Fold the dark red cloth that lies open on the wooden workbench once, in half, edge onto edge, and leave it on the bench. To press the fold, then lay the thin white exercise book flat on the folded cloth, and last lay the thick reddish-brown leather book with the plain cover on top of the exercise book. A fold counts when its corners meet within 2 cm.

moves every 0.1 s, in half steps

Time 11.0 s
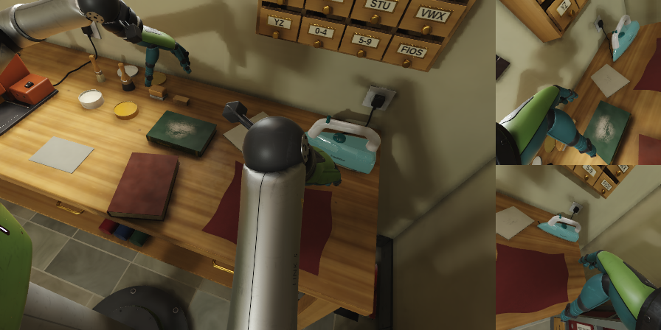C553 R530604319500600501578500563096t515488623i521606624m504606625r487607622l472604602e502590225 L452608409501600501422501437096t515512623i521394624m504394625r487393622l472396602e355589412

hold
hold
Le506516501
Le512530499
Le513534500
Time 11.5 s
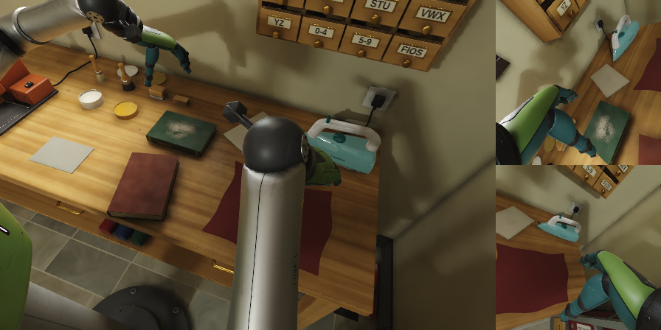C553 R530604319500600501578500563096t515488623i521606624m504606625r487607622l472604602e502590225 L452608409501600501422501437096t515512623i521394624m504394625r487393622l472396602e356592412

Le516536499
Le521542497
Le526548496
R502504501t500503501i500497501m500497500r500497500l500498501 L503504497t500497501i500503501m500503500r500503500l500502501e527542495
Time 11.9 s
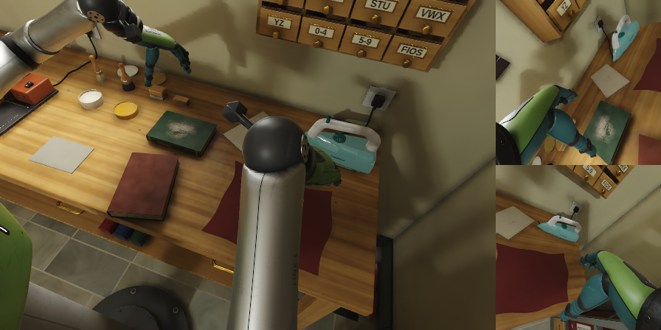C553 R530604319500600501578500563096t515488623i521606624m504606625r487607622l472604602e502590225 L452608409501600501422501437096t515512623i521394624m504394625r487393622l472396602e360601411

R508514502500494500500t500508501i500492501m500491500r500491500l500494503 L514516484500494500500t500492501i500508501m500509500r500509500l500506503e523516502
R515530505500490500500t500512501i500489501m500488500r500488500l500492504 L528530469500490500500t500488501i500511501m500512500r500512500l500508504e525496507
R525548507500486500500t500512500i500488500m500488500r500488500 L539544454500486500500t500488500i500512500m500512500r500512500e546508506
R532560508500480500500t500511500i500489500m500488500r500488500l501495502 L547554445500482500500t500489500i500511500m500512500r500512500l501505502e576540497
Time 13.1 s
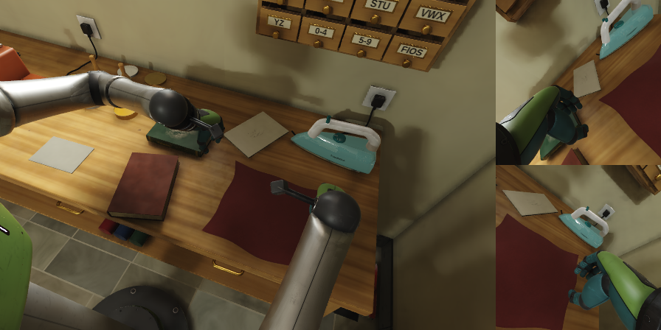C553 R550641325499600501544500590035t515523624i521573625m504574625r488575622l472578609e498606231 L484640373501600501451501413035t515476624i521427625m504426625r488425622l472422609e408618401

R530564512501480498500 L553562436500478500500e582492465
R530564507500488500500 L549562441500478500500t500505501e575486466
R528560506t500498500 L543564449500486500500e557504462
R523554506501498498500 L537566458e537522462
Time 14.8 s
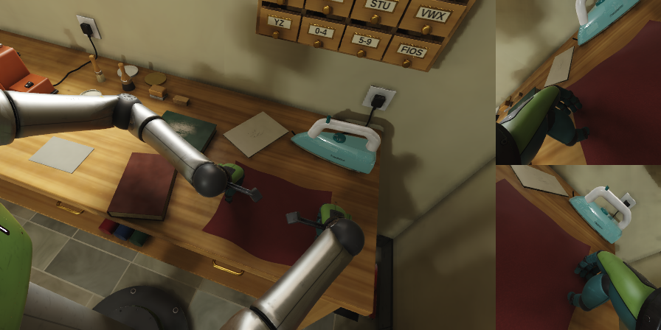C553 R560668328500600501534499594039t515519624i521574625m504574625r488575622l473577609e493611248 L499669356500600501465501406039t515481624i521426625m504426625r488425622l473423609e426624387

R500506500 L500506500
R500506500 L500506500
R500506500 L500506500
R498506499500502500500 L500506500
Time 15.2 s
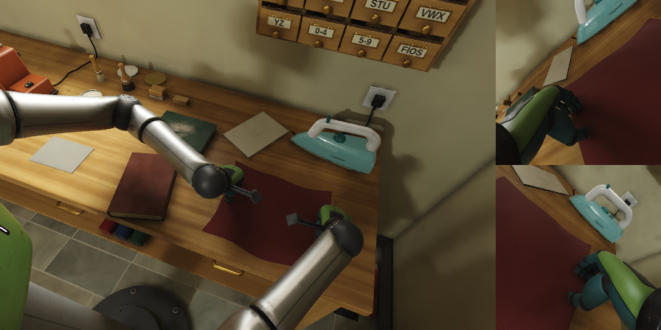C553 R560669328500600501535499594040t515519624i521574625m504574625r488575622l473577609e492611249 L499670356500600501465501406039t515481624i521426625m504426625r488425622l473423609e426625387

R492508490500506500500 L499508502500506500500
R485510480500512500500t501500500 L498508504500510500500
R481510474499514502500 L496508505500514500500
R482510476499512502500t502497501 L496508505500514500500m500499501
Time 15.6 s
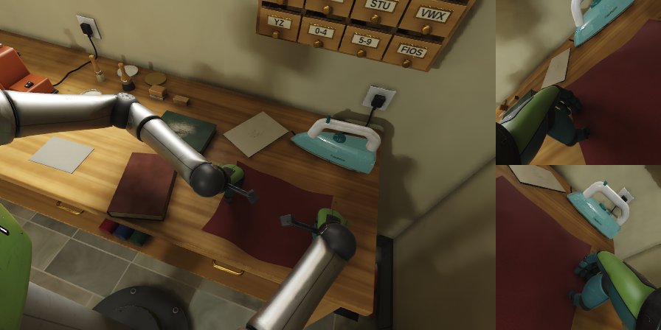C553 R557669325500600501541499591037t514522624i521574625m504574625r488575622l473577609e493615240 L499670357501600501459502409040t516481624i521426625m504426625r488425622l473423609e424624389

R488510483500508500500 L496508505i500499501
Rt502496501 Lt498499500
Lm500498501
Rt501494501
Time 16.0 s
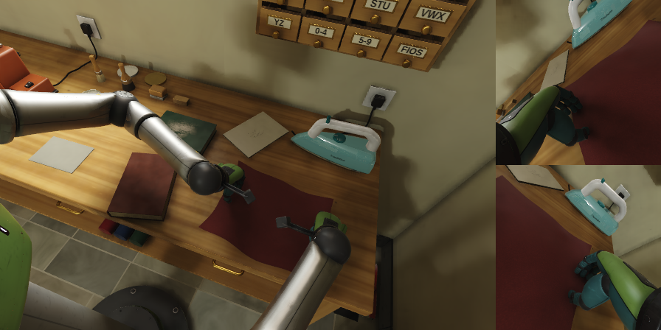C553 R556669323501600501544499590037t515522624i521574625m504574625r488575622l473577609e493616236 L499670357502600501456502410039t515480624i521427626m504426625r488425622l473423609e423624390

Li500498500
Rt501493501
R502498501 Li500497500m500498501
R508486506t501493501
R516476514t501497500 Lm499497501
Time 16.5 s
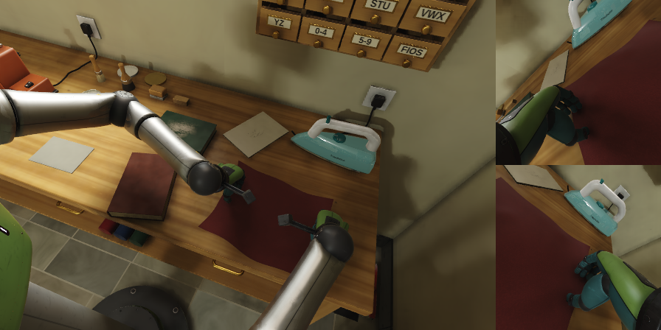C553 R557667324500600501544499590043t516516625i521574625m504574625r488575622l473577609e494615237 L499670357501600501456502410039t515480624i521426625m504426625r488425622l473423609e423624390

R524474520500498500500t500502499 Li501498500
R527480523500496500500t499504499
R518488517t499503500 Lt499500501
hold
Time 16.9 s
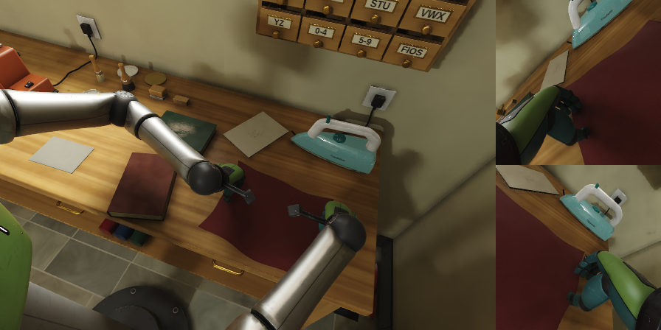C553 R561664327500600501543499590040t515519624i521574625m504574625r488575622l473577609e494610246 L499670357501600501456502410040t515480625i522424625m504426625r488425622l473423609e423624390

L497508501
Lt500501500i499501500m500497500
R500502500
R498510499
R496518500 Li500501500
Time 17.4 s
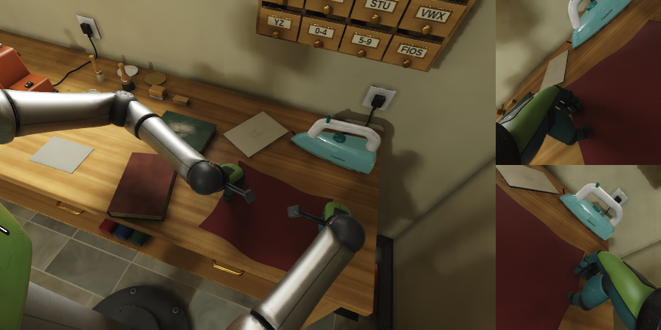C553 R561665327500600501543499590040t515519625i521574625m504574625r488575622l473577609e493610246 L499670357501600501456501410041t515480625i521425625m504425625r488425622l473423609e423624390

R496518500 Lm501499501
R497516501 Lt500501500i500501500
R499514502
R499510502 Li500501500
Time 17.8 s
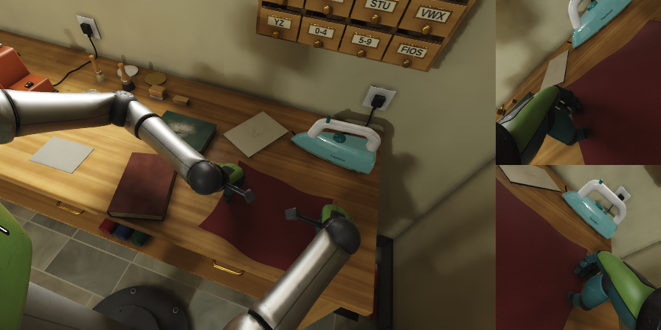C553 R560668327500600501543499590040t515519625i521574625m504574625r488575622l473577609e493612246 L499670357501600501456502410040t515481625i521425625m504425625r488425622l473423609e423624390

R500508500 Li500501500
R500508500
R500508500
R500508500 Lm500499501
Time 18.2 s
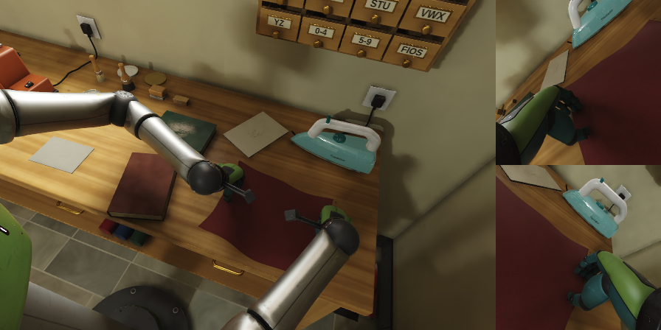C553 R560669327500600501543499590040t515519625i521574625m504574625r488575622l473577609e492612247 L499670357501600501456502410040t515481625i521426625m504425625r488425622l473423609e423624390

hold
Rt500501500 Lt499501499m499500500
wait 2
Rt500503500i500498500m500498500r500497500l500497500 Lt500498500i500503500m500502500r500503500l500503500
R501510498t500505500i500496500m500496500r500495500l500495500 Lt500496501i500505500m500505500r500505500l500505500
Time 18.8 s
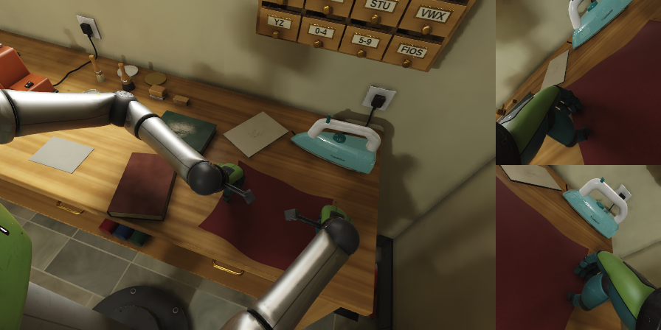C553 R560669327500600501543499590040t515519624i521574625m504574625r488574622l473577609e492612247 L499670357502600502456502410040t515481624i521426625m504426625r488426622l472423609e423624390

Ri500496500m500496500r500495500l500495500 Lr500505500l500505500
Rt500506500i500496500m500496500r500495500l500495500 L498510499t500496500i500506500m500505500r500505500l500505500
Ri500496500m500496500r500495500l500495500 Lt500495500i500505500m500505500r500505500l500505500
Rt500506499i500496500m500496500r500495500l500495500 Li500506500m500505500r500505500l500505500
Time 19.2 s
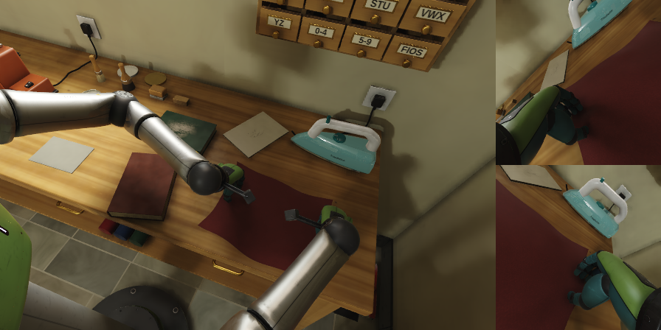C553 R560669327500600501543499590033t515521625i521569625m504568625r488567622l472570609e492612247 L499670357501600501456502410031t514478624i521432626m504432625r488433622l472430609e423624390

Rt500507499i500496500m500496500r500495500l500495500 Lt501495500i500506500m500505500r500505500l500505500
Rt500506500i500496500m500496500r500495500l500495500 L497508501t501494500i500506500m500505500r500505500l500505500
R500508500t500505500i500495500m500496500r500495500l500495500 Lt501494500i500506500m500505500r500505500l500505500
Rt500505500i500495500m500496500r500495500l500495500 Lt500494500i500507500m500505500r500505500l500505500
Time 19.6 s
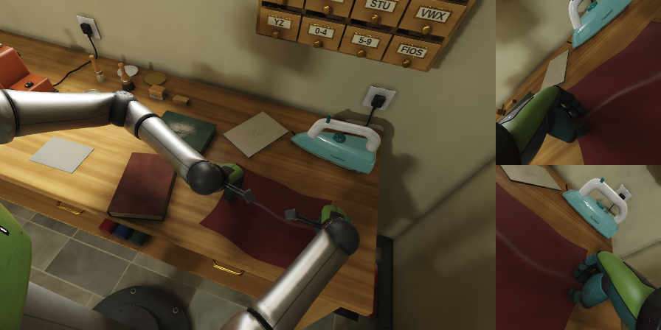C553 R560669327500600501543499590024t514525625i521564625m504563625r488561622l472563609e492612247 L499670357502600501456502410021t515474625i521438626m504438625r488439622l472437609e423624390

R501510498t501506500i500495500m500496500r500494500l500495500 Lt500493500i500507500m500505500r500505500l500505500
Rt501506500i500494500m500496500r500494500l500495500 Lt500493499i500508499m500505500r500505500l500505500
Rt501506500i500493500m500496501r500494500l500495500 Lt500493499i500509499m500505500r500505500l500505500
Rt500507499i500492499m500496500r500494500l500495500 Lt499493500i500508499m500506500r500506500l500505500
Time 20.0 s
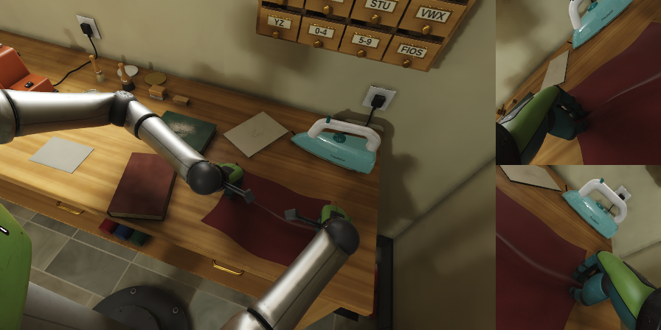C553 R560669328500600501543499590014t515530625i521560627m504558625r488554622l472557609e492612247 L499670357502600501456502410009t516468625i521445626m504444626r488445622l472443609e423624390

Rt500507500i500491499m500495500r500494500l501495500 L498510499t499494500i500508498m500506500r500506500l501505500
Rt500506500i500491499m500494500l501495500 Lt499493500i500507498m500506500r500506500l501505500
Rt500505500i500497499m500495500r500497499l500495500 Lt499493498m501503499l500505500
Rt500506500i500500499m500495500l500497500 Lt500488496i499507497m501504498l500503500
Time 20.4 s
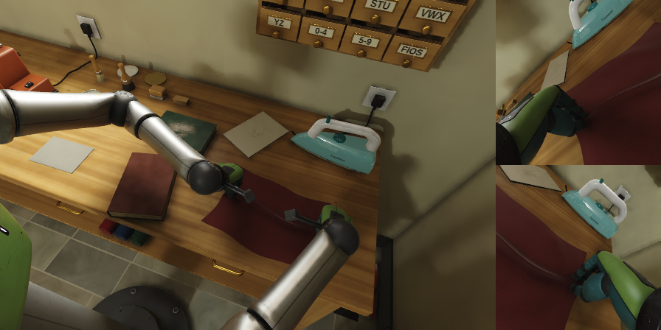C553 R560669328500600502543498590001t515536625i521553626m504552626r487548622l472550609e492612247 L499670357502600501456502410002t516466626i522450626m504447626r487452622l472450609e423624390

Rt500506500i500501499m500494500 Lt500484495i498509497m501505498
Rt500506498i499493498m500498499
Rt501511496i499489496m500496498
Rt501514495i499488496m500496497 Lm500505498
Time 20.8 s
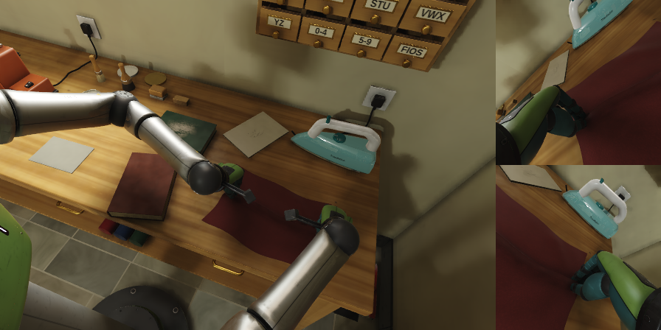C553 R560669328500600501543499590000t515537625i521552626m504550626r487547621l472549609e492612247 L499670357501600501456502410001t515465625i521450626m504448626r487453622l472451609e423624390

hold
hold
hold
R502492501 L499492502
R505472503 L500472504
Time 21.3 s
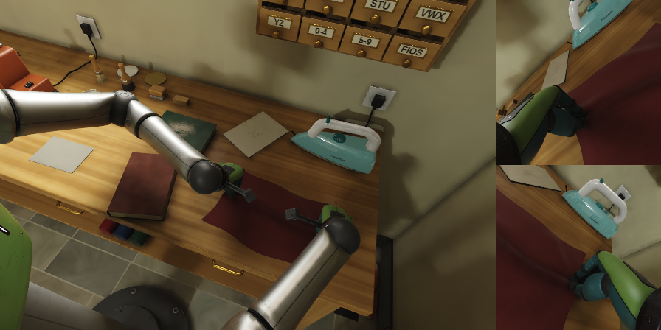C553 R561668328500600501543499590000t516538625i522551626m503549625r487547621l472549609e492612247 L499669357501600501456502410000t515464625i521449626m504449625r487453622l472451609e423624390

R506448507 L504452506500498500500
R507434510 L504440506
R512428517505496498500 L508432506505496498500
R515424525511492496500 L511424509511492496500e529466500
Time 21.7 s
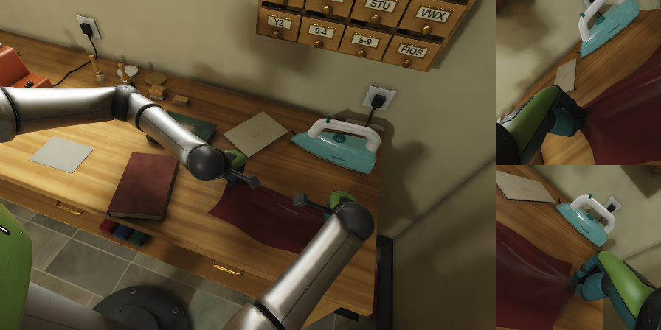C553 R563653331501600504541496591000t516538625i522551626m503549625r487547621l472549609e494606248 L500655359502600504458504409000t515463625i521449626m504450625r487453622l472451609e426620391

R521424527513492495500 L515422511513490495500e532456502
R522428528513492495500 L517426512513492495500e535430510
R515442525511494496500 L513440510511494496500e531418514
R510458518508496497500 L507456508508494497500e522430510
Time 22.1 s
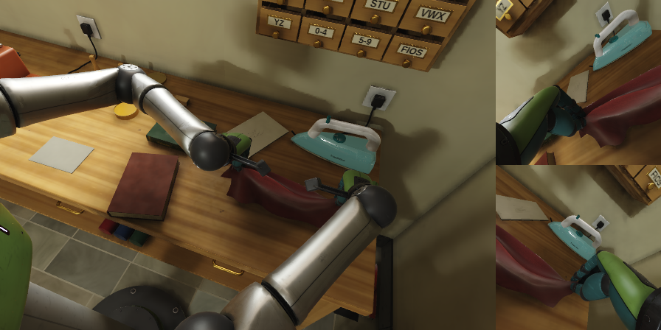C553 R566639336504599513536487592000t516538625i522551626m503549625r487547621l472549609e495598254 L503640361505599513464514408000t515463625i521449626m504450625r487453622l472451609e433606392

R505480509503498497500 L503478503e511462505
R503494503
hold
hold
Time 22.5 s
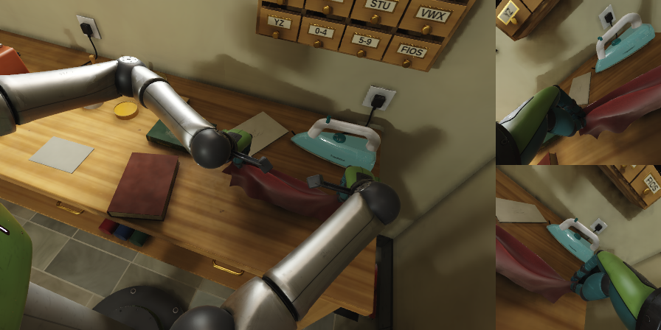C553 R567638337505599513535486592000t516538625i522551626m503549625r487547621l472549609e494596255 L503639362505599514465515408000t515463625i521449626m504450625r487453622l472451609e434601393

hold
hold
hold
hold
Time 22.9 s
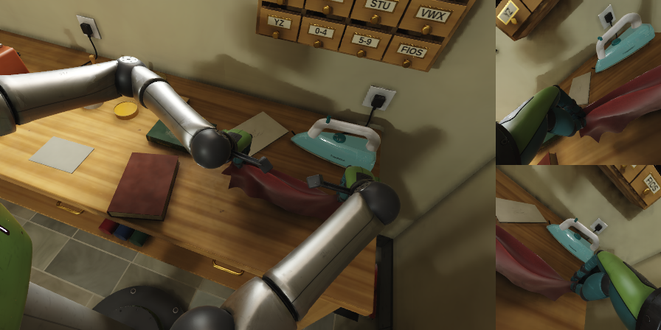C553 R567638337505599513535486592000t516538625i522551626m503549625r487547621l472549609e494596255 L503639362505599514465515408000t515463625i521449626m504450625r487453622l472451609e434601393

hold
hold
hold
hold
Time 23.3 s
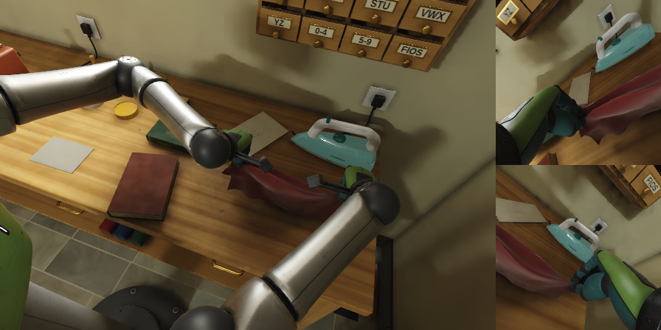C553 R567638337505599513535486592000t516538625i522551626m503549625r487547621l472549609e494596255 L503639362505599514465515408000t515463625i521449626m504450625r487453622l472451609e434601393

hold
hold
hold
hold
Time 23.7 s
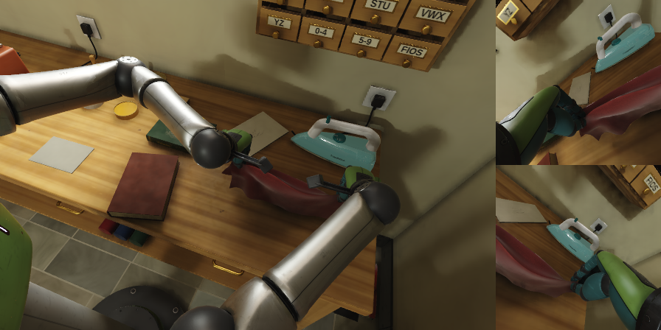C553 R567638337505599513535486592000t516538625i522551626m503549625r487547621l472549609e494596255 L503639362505599514465515408000t515463625i521449626m504450625r487453622l472451609e434601393

hold
hold
hold
hold
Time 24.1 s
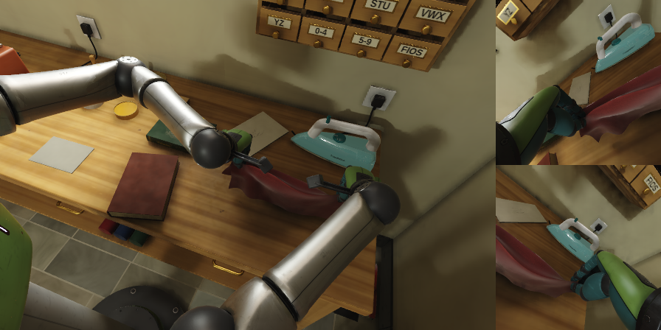C553 R567638337505599513535486592000t516538625i522551626m503549625r487547621l472549609e494596255 L503639362505599514465515408000t515463625i521449626m504450625r487453622l472451609e434601393

hold
hold
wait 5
R495508482 L493508481e509490495
R489518462 L486518463e518482490
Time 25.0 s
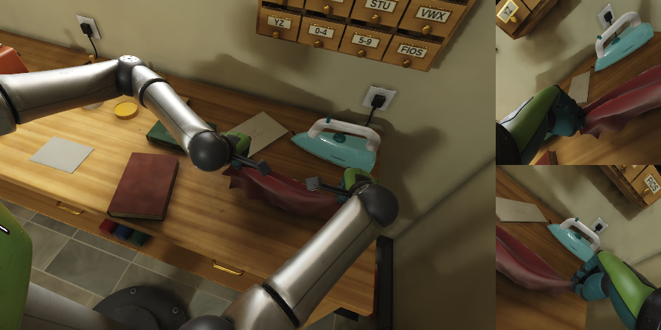C553 R566639335505599513535486592000t516538625i522551626m503549625r487547621l472549609e495598252 L502640359505599514465515408000t515463625i521449626m504450625r487453622l472451609e435600393

R484528444 L483526446e525480483
R478534442 L479534440e531484477
R478540443 L478538443e530492474
R480546447 L479542446e526504472
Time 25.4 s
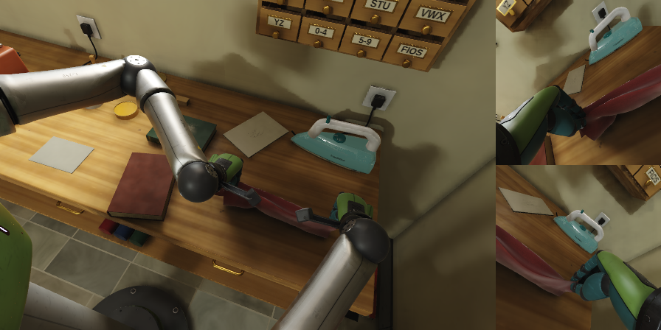C553 R562646323505599513535486592000t516538625i522551626m503549625r487547621l472549609e497609234 L498648347506599514465515408000t515463625i521449626m504450625r487453622l472451609e440597388

R482550448 L480548447e526512468
R483550446 L482552448e525518465
R484550449 L481550450e522520466
R482550452 L479550451e523520464
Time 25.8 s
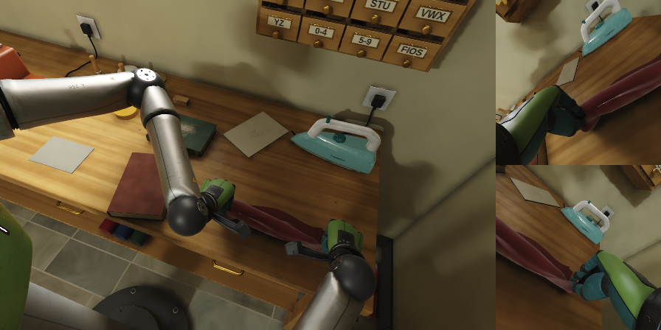C553 R558658311505599513536486592000t516538625i522551626m503549625r487547621l472549609e494618221 L494659335506599514465515408000t515463625i521449626m504450625r487453622l472451609e446601381

R482546457502498501500 L481546456502500501500e521518463
R485540460504500500500 L487540461503500499500e520516465
R487534466505500498500 L490532469503500499500e519510469
R490526473 L491526476504500500500e515506472
